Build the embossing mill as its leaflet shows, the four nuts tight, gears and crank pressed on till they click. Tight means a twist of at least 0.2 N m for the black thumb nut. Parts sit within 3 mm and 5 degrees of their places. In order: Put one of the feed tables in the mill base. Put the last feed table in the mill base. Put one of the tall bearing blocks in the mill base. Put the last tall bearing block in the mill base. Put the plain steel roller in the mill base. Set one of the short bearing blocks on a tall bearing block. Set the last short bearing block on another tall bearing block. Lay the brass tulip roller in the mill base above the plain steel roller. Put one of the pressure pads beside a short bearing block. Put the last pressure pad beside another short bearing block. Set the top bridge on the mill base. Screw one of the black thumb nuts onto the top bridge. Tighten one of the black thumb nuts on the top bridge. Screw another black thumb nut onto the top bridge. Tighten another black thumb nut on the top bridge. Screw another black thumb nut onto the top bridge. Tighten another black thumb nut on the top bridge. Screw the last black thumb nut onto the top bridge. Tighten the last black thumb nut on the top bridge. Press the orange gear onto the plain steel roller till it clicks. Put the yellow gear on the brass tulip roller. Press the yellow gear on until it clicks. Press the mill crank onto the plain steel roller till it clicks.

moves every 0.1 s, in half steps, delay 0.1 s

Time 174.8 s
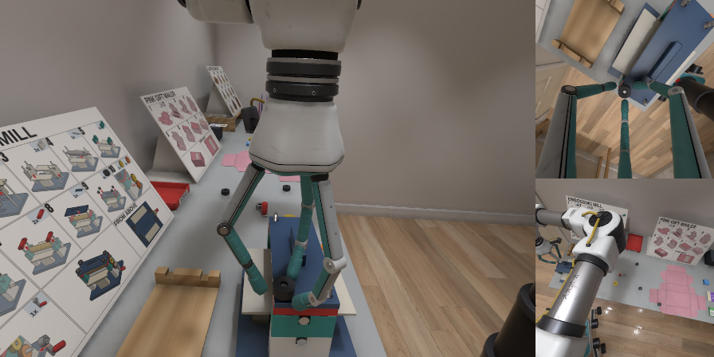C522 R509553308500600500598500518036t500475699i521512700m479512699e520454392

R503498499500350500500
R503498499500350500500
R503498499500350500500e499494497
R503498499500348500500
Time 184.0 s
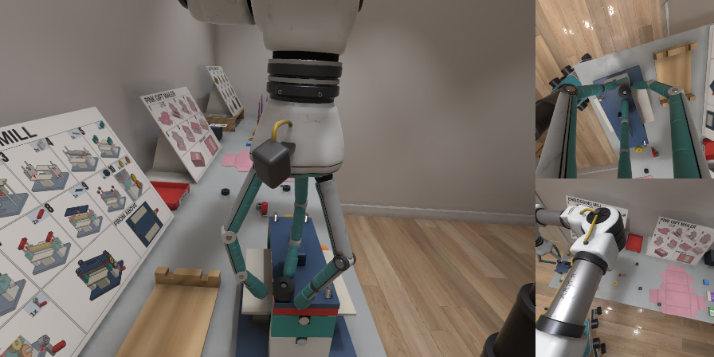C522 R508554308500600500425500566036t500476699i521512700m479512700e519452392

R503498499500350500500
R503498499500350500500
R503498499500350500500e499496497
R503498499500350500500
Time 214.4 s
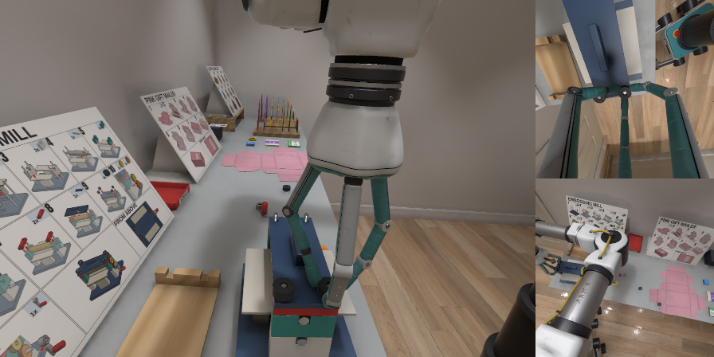C522 R521554309500600500570500429018t500485698i514508699m486508699e522466396

R504498497500608500500
Ri470489488m529482486
hold
hold
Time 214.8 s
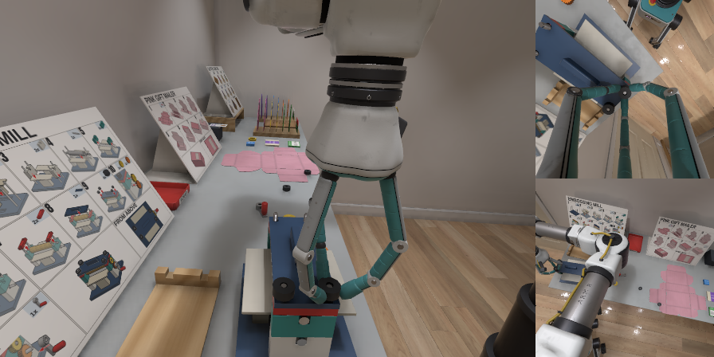C522 R522554309500600500522500402018t500485698i513508699m486508699e523469397

hold
hold
Rt500515495i478491491m522487490
R501496498500490500500t500505499i492497498m508495498
R501496498500452500500t500499500i501500500m499500500
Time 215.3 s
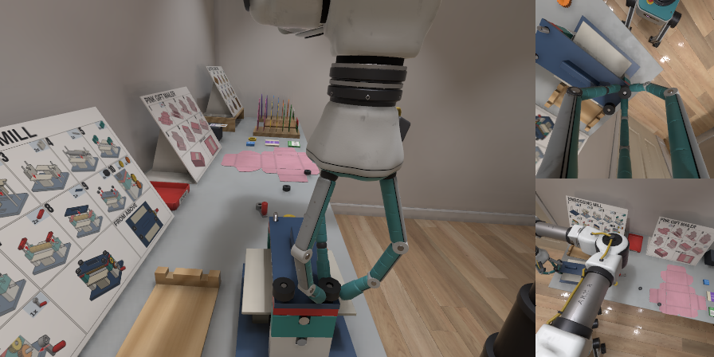C522 R522554309500600500520500402019t500485698i513508699m485508699e523469397

R501498498500408500500t500499500i501501500m499501500
R501498498502374501500t500499500i502501500m499501500
R501498498502356501500t500499500m499502500e495478502
R504498497502350501500t500495500i505502500m495503500
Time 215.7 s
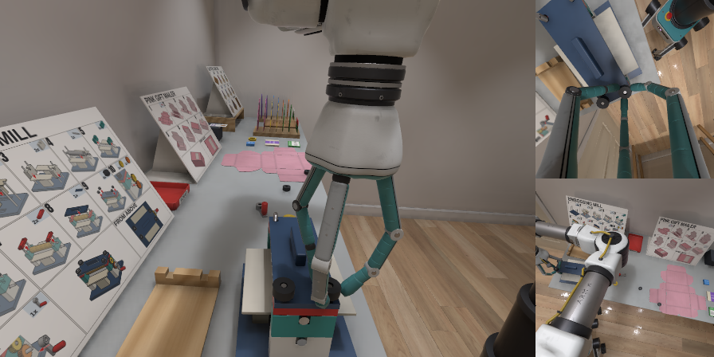C522 R521554309500600500563500422024t500482699i516510699m483508700e523468396

R504498500500348500500t500494500i505502500m496503500
R503498499500348500500
R503498499500348500500m499501500
R503498499500348500500t500499501e496478500
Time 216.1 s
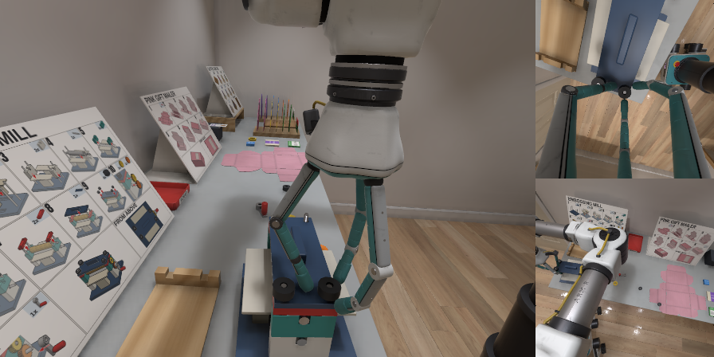C522 R521554309500600500600500493034t500476699i521512699m479511700e522465396

R503498499500346500500
R503498499500346500500
R503498499500346500500
R503498499500348500500
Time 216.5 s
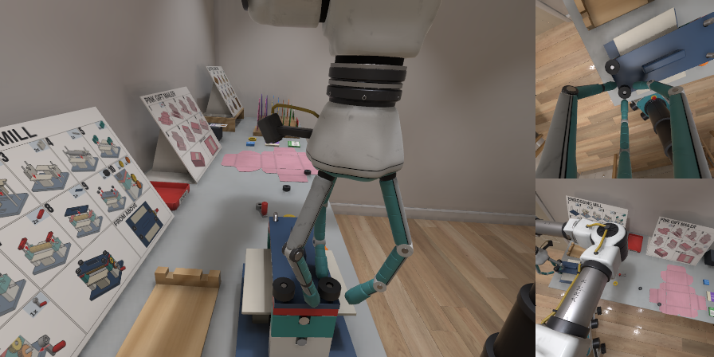C522 R521554309500600500572500569036t500475700i521512699m479512700e521461395

R503498499500348500500
R503498499500348500500
R503498499500346500500
R503496499500346500500e497482501
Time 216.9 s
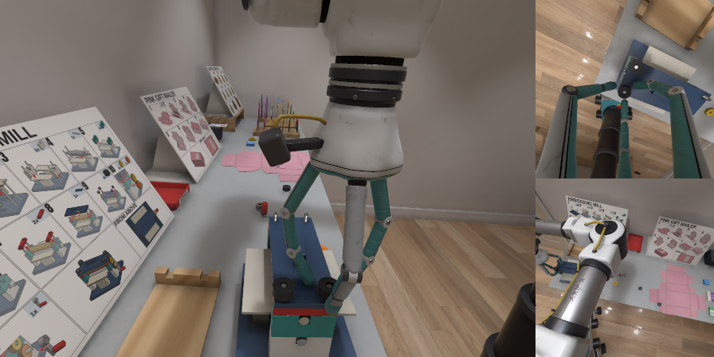C522 R521554309500600500498500600036t500475700i521512699m479512700e521460394

R503498499500346500500
R503498499500348500500
R504498497498348499500
R503498499500348500500
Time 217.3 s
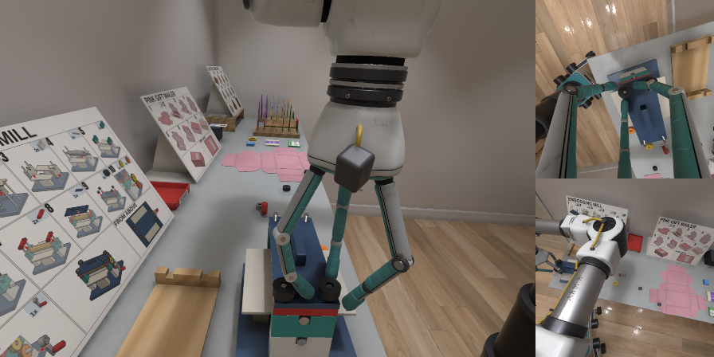C522 R521554309500600500425500566036t500475700i521512699m479512700e520457394

R503498499500346500500
R503498499500346500500e498486499
R503496499500346500500
R503498499500348500500
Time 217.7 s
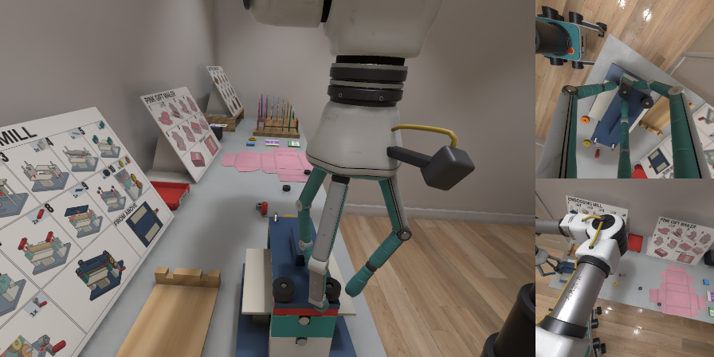C522 R522554309500600500401500489036t500475700i521512699m479512700e520456394

R503498499500354500500
R503498499500394500500
R503498499500438500500
hold
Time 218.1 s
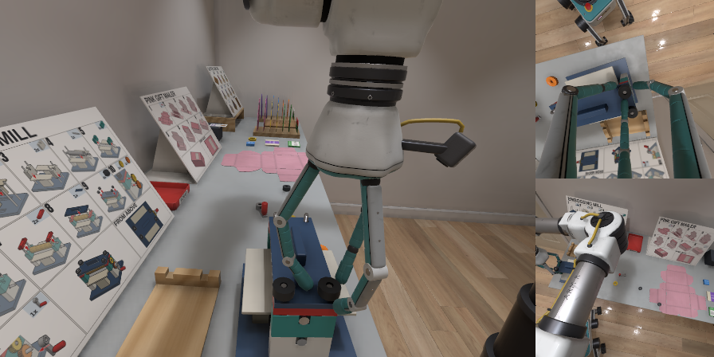C522 R521554309500600500432500427036t500475700i521512699m479512700e520454393

hold
hold
hold
Rt500504500i498499500m503499500
Rt500506500i496498500m505498500
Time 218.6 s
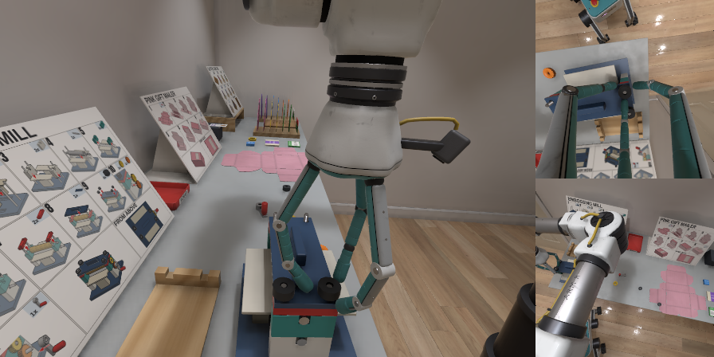C522 R521554309500600500437500422036t500475700i521512699m479512700e520454393

Rt500506500
Rt500506500i496498500m505497500
Rt500506500i496498500m504497500
Rt500506500i496498500m505497500
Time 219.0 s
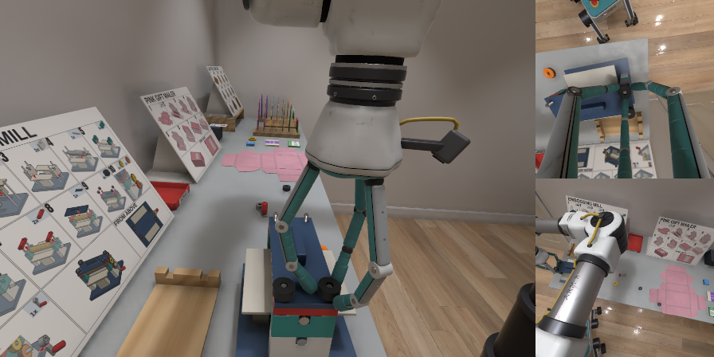C522 R521554309500600500437500422024t500483700i517510699m484509700e520454393

R501498498500506500500t500505498i496497499m505497498
R501498498500546500500t500513495i485491494m516490493
R501498498500590500500t500521491i475485488m527484487
R504498497500626500500t500525490i471484487m529482486e501504503
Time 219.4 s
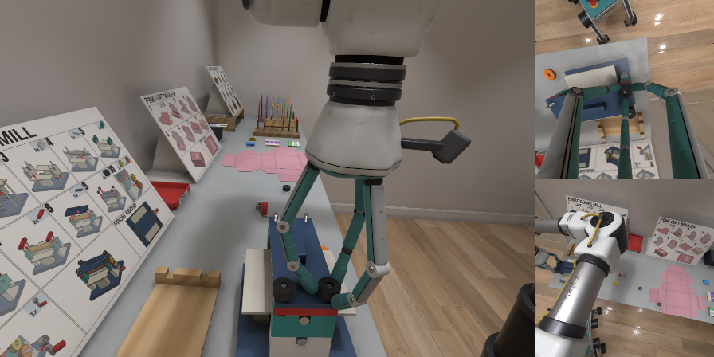C522 R521554309500600500433500426020t500484700i515509699m486509700e520454393

R504496497500644500500t500524490m527481486
R502496496500650500500m526480487
R501496498500652500500t500523491
R501496498500654500500
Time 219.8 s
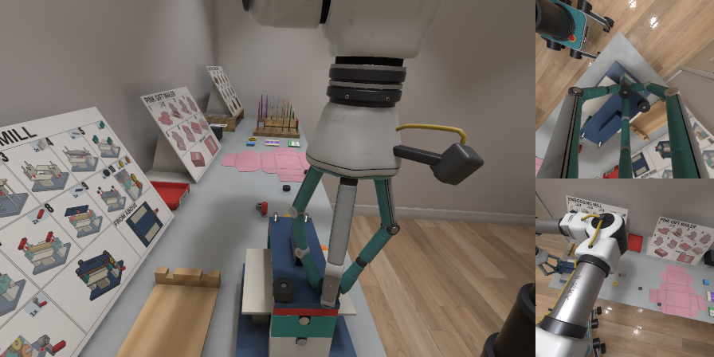C522 R522554309500600500401500488018t500486699i514509699m487509699e520455393

R501496498500654500500
R501496498502654501500
R503496499502654501500
R503496499502654501500e502508505
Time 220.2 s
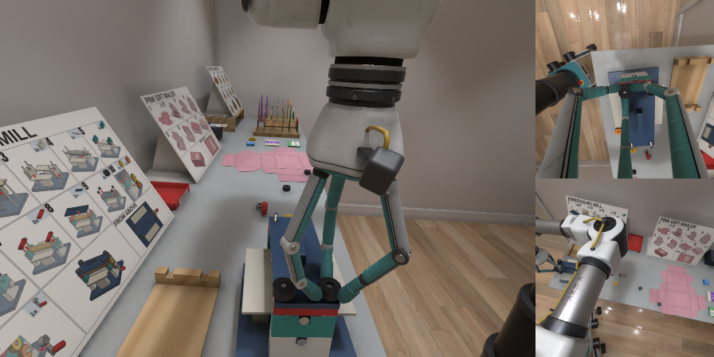C522 R522554309501600500424501565018t500485699i514509699m487509699e520457394

R503496499500654500500
R503496499500654500500
R503496499500652500500
R503496499500652500500
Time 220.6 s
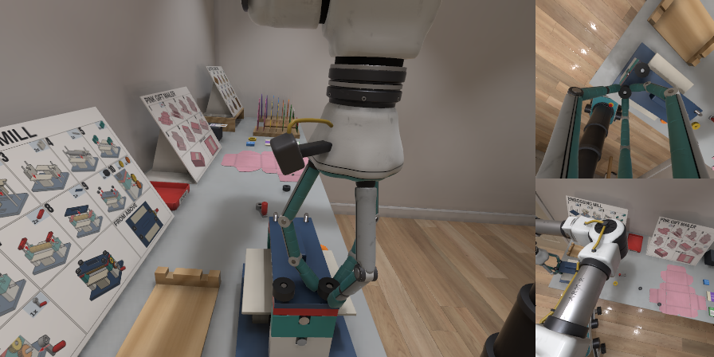C522 R521554308501600500497500600018t500485699i514509699m487509699e521459394

R503496499502654501500i474483487m526480486
R503496499502654501500e503512506
R503496499500654500500
R503496499500654500500
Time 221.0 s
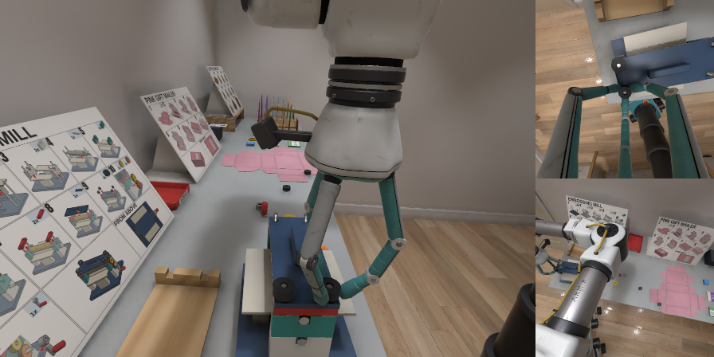C522 R521554308500600500572500569018t500485699i514509699m487509699e521462395

R502496501500654500500
R503496499500654500500m526479486e503514506
R503496499500654500500
R503496499500654500500
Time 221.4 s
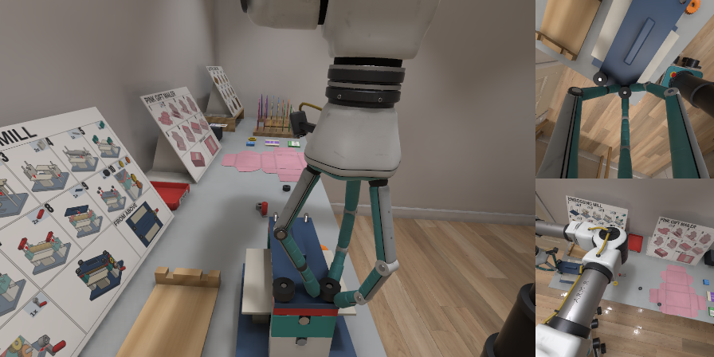C522 R521554309500600500600500493018t500485699i514509699m487509699e522464396

R503496499500652500500
R503496499500652500500m525478487
R503496499500646500500e505516503
R503496499500608500500
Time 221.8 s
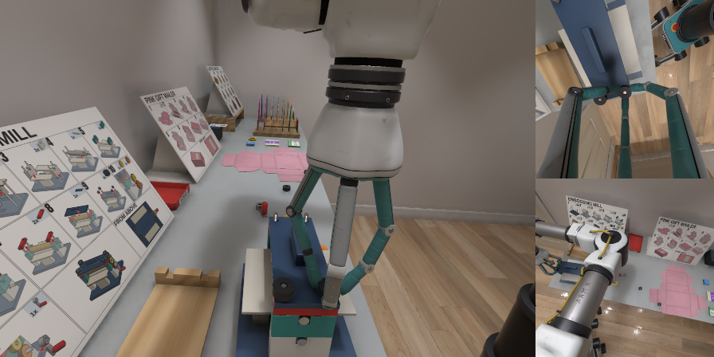C522 R521554309500600500563500422018t500485699i514509699m487509699e522467396

hold
R503496499500528500500
hold
hold
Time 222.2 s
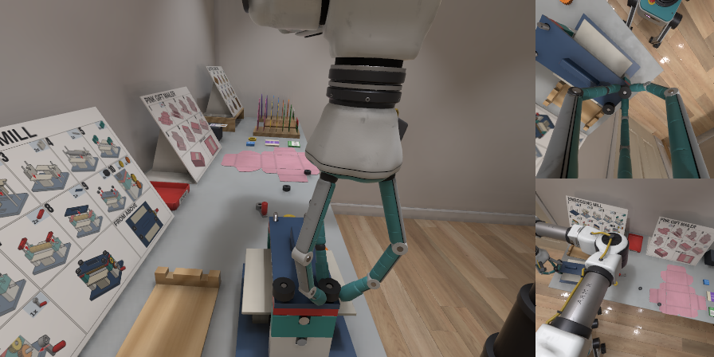C522 R521554309500600500521500402018t500485699i514509699m487508699e523469397

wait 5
R503494499
hold
hold
R503494499500498500500t500512496i487491494m513488494
R503494499500490500500t500499500i500500501m500500501
R503494499500452500500i501500500m499500500
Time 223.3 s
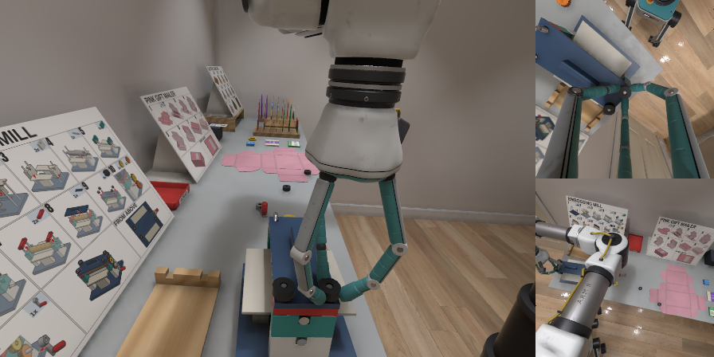C522 R521554309500600500520500402019t500485699i514509699m486508699e523469397

R503496499502408501500t500499500i501501500m499501500
R503498499502374501500t500499500i501500499m499501499
R503498499500358500500t500498499i502500499m498501499
R504498497500350500500t500493500i505502500m495503500e496480500
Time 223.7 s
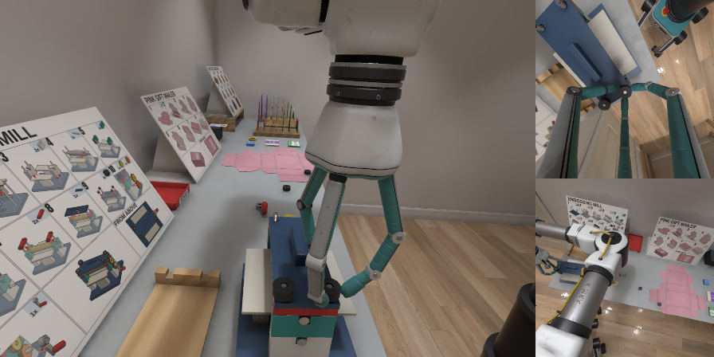C522 R521554309500600500555500416024t500482699i516510699m484509700e523467396

R504498500500348500500t500494500
R503498499500348500500
R503498499500348500500
R503498499500348500500
